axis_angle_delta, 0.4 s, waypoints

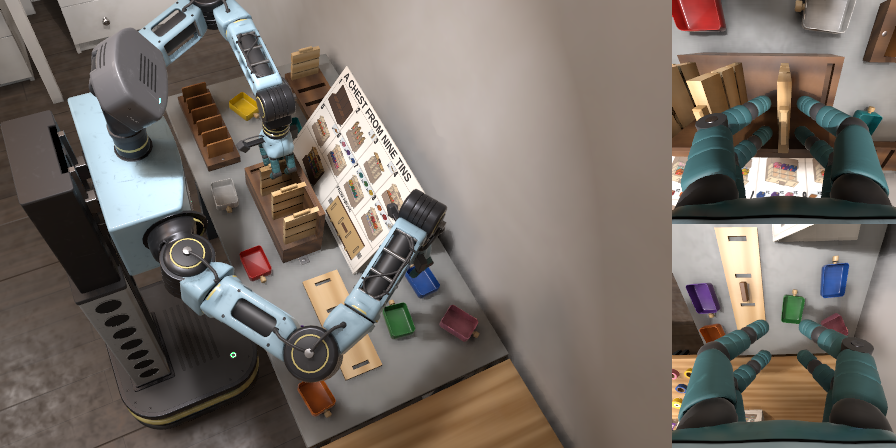R 471 -345 247, 0 0 -100, 100 -2 0, 29, tips 19 -22 131, 19 22 131, -19 22 131, -19 -22 131. L 353 39 172, 1 -1 -100, -1 100 -1, 25, tips 18 20 131, 19 -21 131, -19 -21 131, -19 20 131. Base. Camera 39 -752 1352, 28 43 -86, 91 -42 8

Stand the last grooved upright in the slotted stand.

right position: -0.6 0.1 -1.2; gripper: 2.9; thumb: 0.0 0.0 0.0; index: 0.0 0.0 0.0; middle: 0.0 0.0 0.0; ring: 0.0 0.0 0.0
left position: 0.5 0.5 3.2; gripper: 2.5; thumb: 0.0 -0.1 0.0; index: 0.0 0.0 0.0; middle: 0.0 0.0 0.0; ring: 0.0 0.0 0.0
base: 0.0 0.0 0.0
